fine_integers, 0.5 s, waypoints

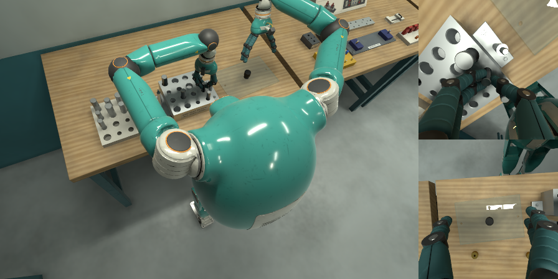R 371 -273 1047, -34 1 -94, 2 100 0, 126, tips 0 -75 146, 12 74 147, -12 74 147. L 369 -23 961, 0 -1 -100, -71 -70 0, 4, tips 0 11 145, 12 -11 146, -12 -9 146. Base. Camera -211 302 1771, 37 -26 -89, -43 -90 8
37119,-27313,104701,-218,-27902,-71,12610,0,-7491,14558,1152,7365,14673,-1151,7366,14673,36940,-2308,96065,28935,-12073,39,364,0,1096,14497,1151,-1062,14606,-1151,-893,14622,0,0,0

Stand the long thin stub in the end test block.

37134,-27306,104731,-217,-27906,-72,12610,0,-7487,14559,1152,7360,14675,-1151,7360,14675,36900,-2277,98058,28940,-12068,17,1639,0,1939,14549,1151,-1894,14620,-1152,-1798,14638,-5,0,0
